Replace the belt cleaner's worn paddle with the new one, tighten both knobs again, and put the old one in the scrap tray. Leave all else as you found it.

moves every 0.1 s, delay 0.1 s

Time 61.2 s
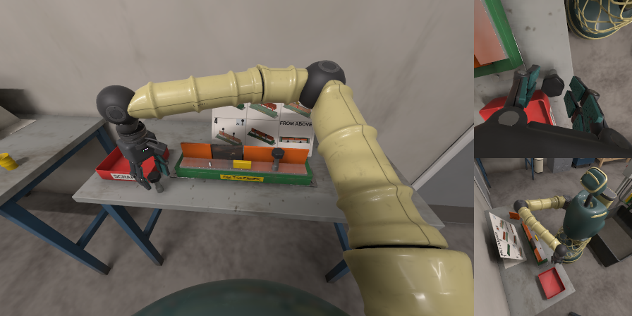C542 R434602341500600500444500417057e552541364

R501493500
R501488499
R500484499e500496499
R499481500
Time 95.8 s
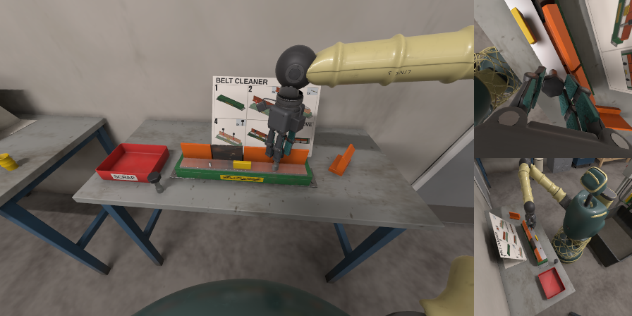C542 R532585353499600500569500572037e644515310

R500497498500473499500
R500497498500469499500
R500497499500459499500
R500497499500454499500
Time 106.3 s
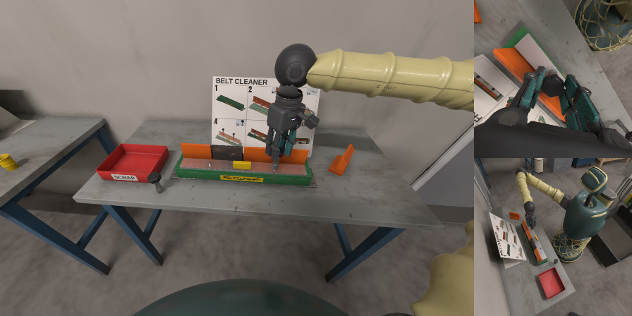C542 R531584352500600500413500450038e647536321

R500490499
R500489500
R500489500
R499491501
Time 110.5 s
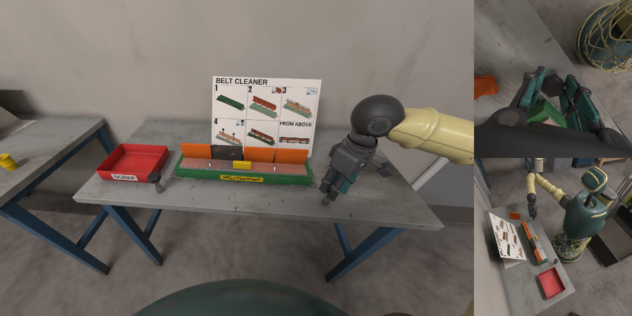C542 R571602330500600500413500450050e678563279

hold
R500500499500500500515
hold
hold
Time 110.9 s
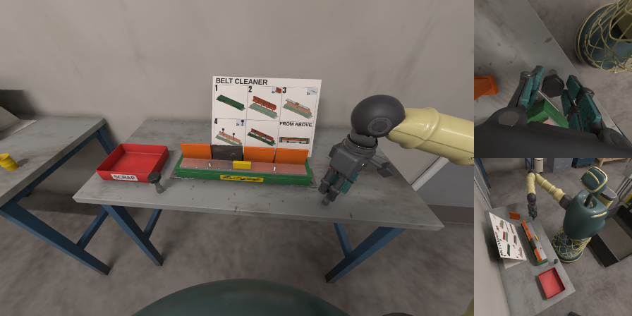C542 R571602330500600500413500450057e678564279

hold
R499499500
R500496500
R500493500
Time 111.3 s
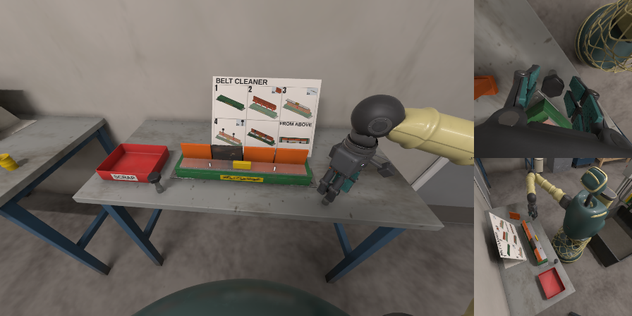C542 R571602330500600500413500450057e678563279

R500488500
R500484499
R499482499
R499482499
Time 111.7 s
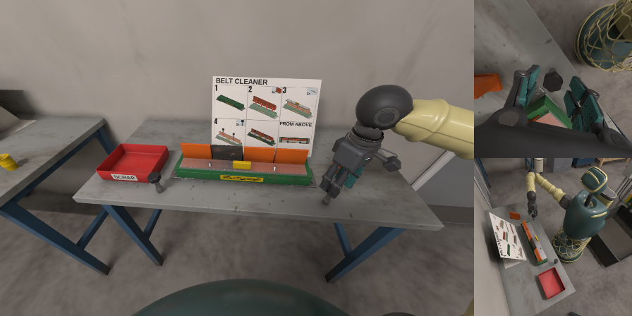C542 R571596330500600500413500450057e678562279

R499486500
R499491501
R499495501
R499498500
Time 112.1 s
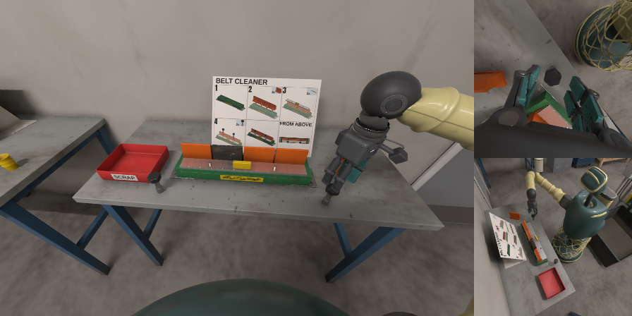C542 R571591330500600500413500450057e677560280

hold
hold
R498499501500502500500
R495498502500505500503
R490497503500509500500
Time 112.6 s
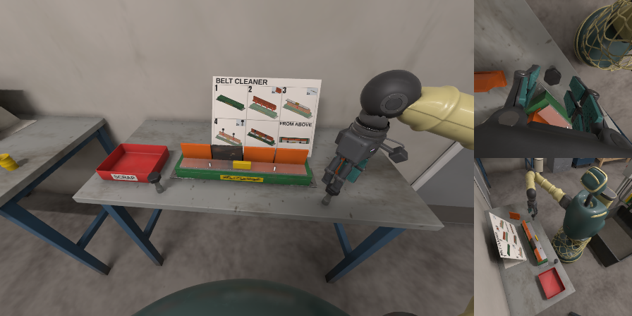C542 R571591330500600500413500451057e677559280

R485497504500512500494e492492517
R482495505500515500500
R480493506500518500493
R479492506500519500500
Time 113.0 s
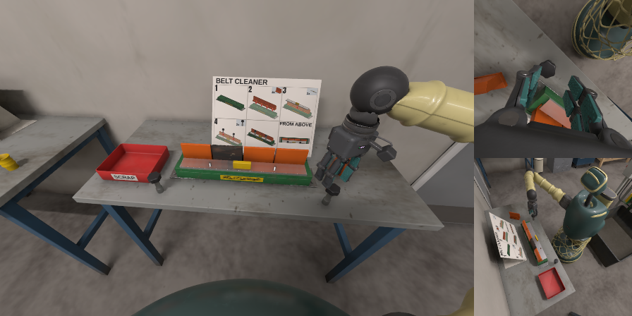C542 R565589332500600500406500467054e674556287

R478493506500518500500
R478494505500518500500
R479493505500519500497
R480493506501519500500
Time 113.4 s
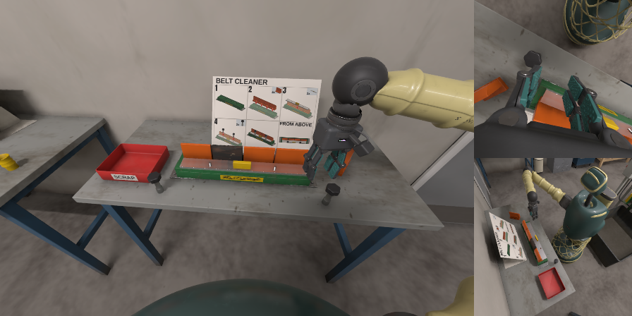C542 R555586335501600500400501498048e667546298

R481493506501518500500
R480493505500518501500
R479492506500519501496
R480494506500519500500
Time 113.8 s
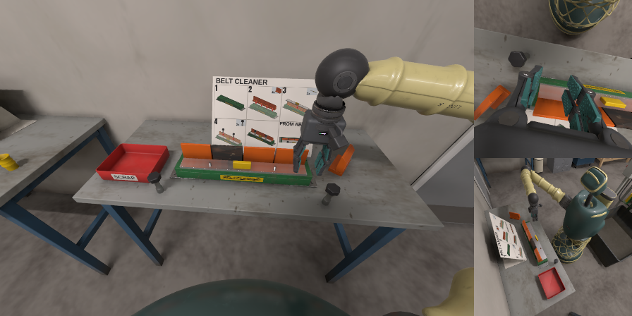C542 R547583337500600500403500522048e662540303

R480495506500518500500e484488516
R479496507500518500500
R479498508500519500497
R479499507500519501500
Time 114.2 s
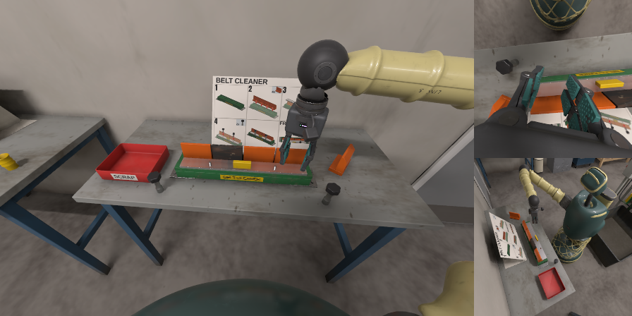C542 R537581341501600500415501552041e652532312

R479500507500518501500
R479501507501518500500
R478501507501519500496
R478501507500519500500
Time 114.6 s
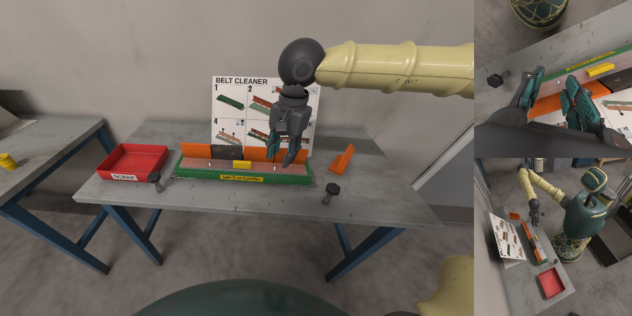C542 R529581344501600500430500571041e647527316

R479500508500518501500
R479500509500518501500
R478499509500519500496e480489513
R478499508500519500500
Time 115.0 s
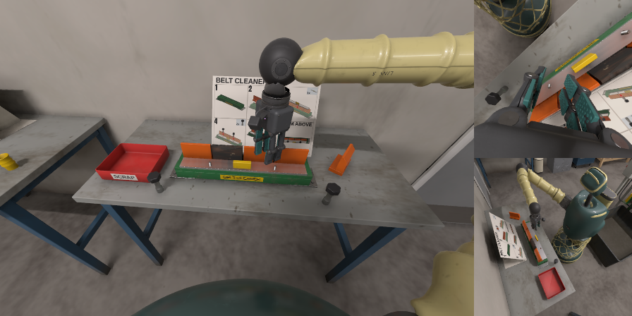C542 R520581347500600499453501588037e638521321

R479500507501518500500
R479500507501518500500
R479501507500518500497
R483504508500516501500
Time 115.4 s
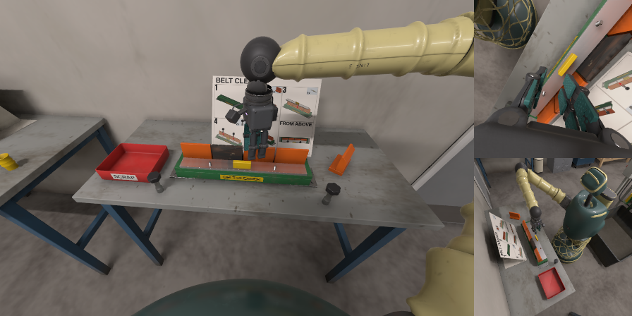C542 R511581351501600500479500598033e629515326

R487507507501513501500
R492510504501511500500
R494513503500508500500
R496514503500506500500
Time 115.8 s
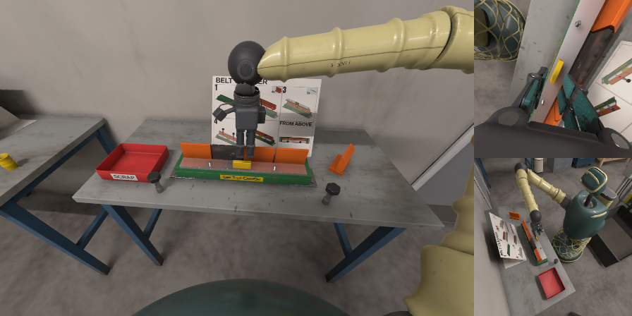C542 R505585354501600500502500600030e622512330

R498513503500505500500
R499510501
R499506501500501501500
hold
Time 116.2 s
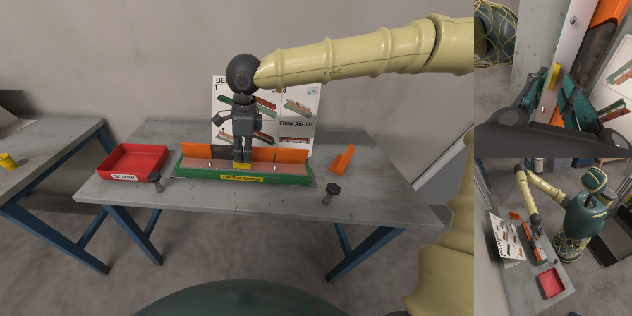C542 R504589355501600499507501600030e621513331

R500500500
hold
hold
hold
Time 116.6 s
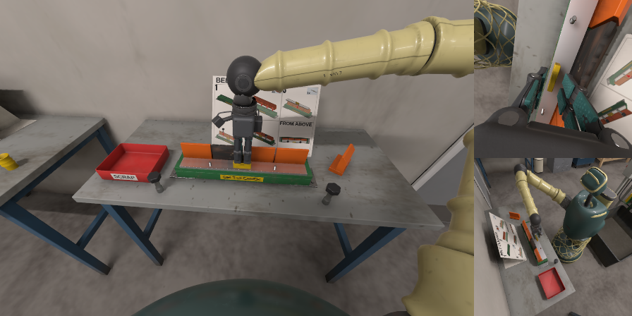C542 R504590355500600499508501600030e621514331

R499503500
R499507500
R499512500
R499515500
R499515500
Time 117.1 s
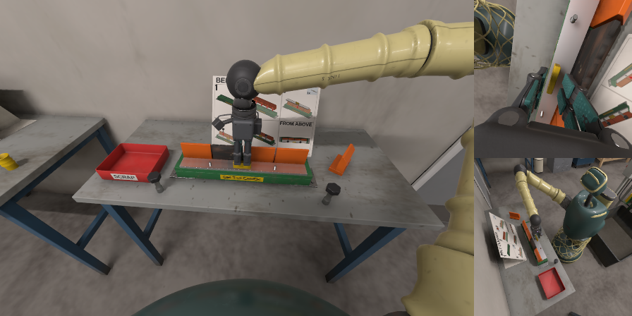C542 R504593355500600499508501600030e621514332

R500514501e500507506
R501511501
R500508500
hold
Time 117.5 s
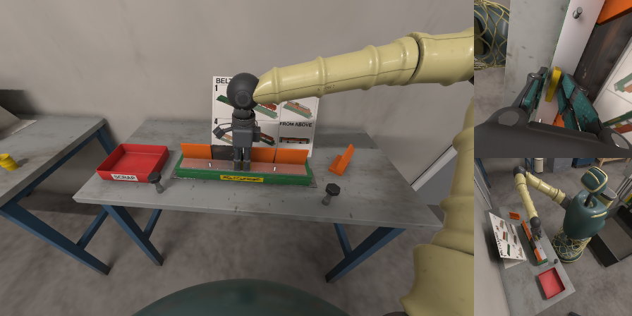C542 R504599355500600499508501600030e620517334

R499501500
R500500500500501500488
hold
hold
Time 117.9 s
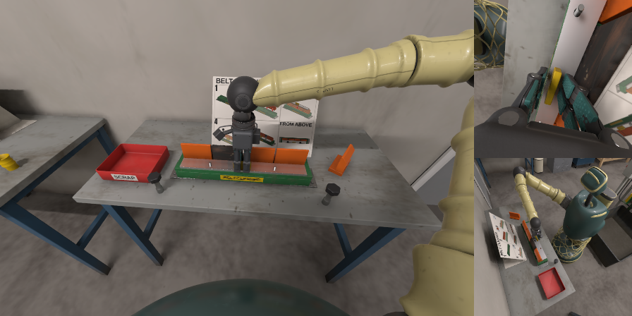C542 R504601355500600499509501600018e620518334

hold
R500500500501500500482
hold
hold
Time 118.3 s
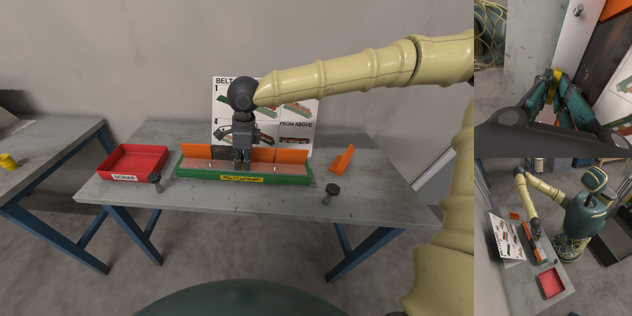C542 R504601355500600500509500600012e620518334

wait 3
R500499500
R500498500
R500496499
R499494499
R499492500
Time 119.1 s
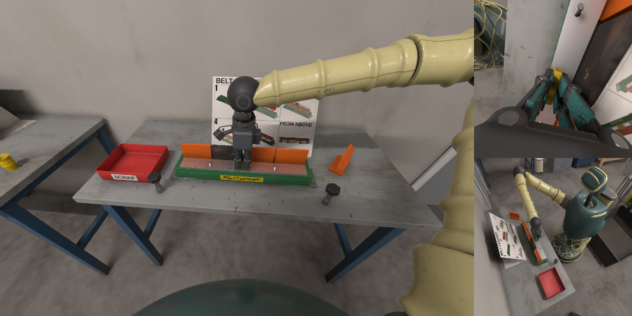C542 R504600355500600500509500600012e620517334

R499492500
R499490500
R499490499
R500489499
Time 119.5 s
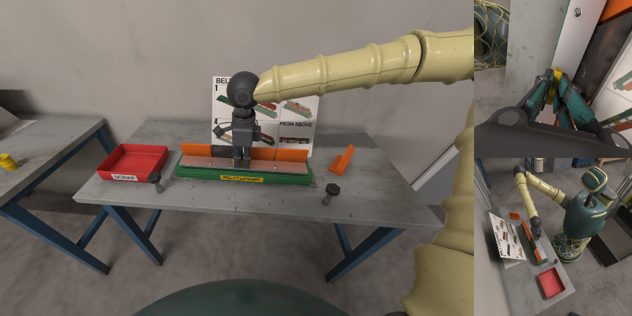C542 R504597355500600500509500600012e620516333

R500490499
R500491499
R499494500
hold
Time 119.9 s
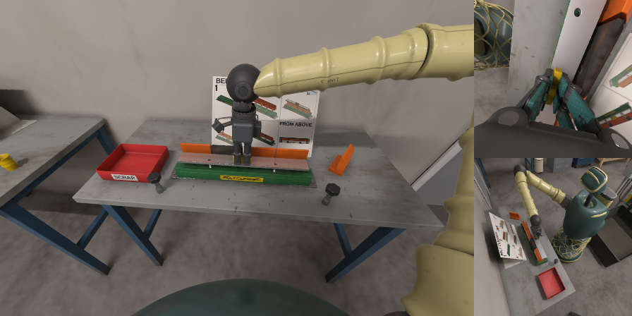C542 R504594355500600500509500600012e621515332

hold
hold
R499498496
R499498492
